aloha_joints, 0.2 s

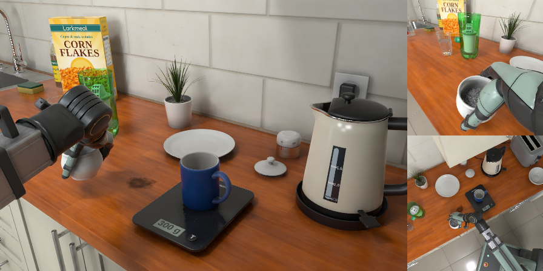R joints 37 99 42 42 35 -69 -8, 576 -224 70, 19 46 -87, 93 -38 0, 86, tips 14 -4 125, 22 104 125, 4 91 126, -12 95 122. Torso joints 561. Camera -170 -433 450, 91 -9 -41, -11 -99 -2
[0.647, 1.735, 0.042, 0.042, 0.612, -1.204, -0.147, 0.90, 0.014, -0.004, 0.125, 0.022, 0.104, 0.125, 0.004, 0.091, 0.126, -0.012, 0.095, 0.122, 0.561]

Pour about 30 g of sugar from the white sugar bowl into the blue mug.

[0.690, 1.859, 0.048, 0.048, 0.559, -1.298, -0.066, 0.74, 0.015, 0.026, 0.127, 0.021, 0.084, 0.129, 0.005, 0.080, 0.125, -0.012, 0.096, 0.122, 0.561]
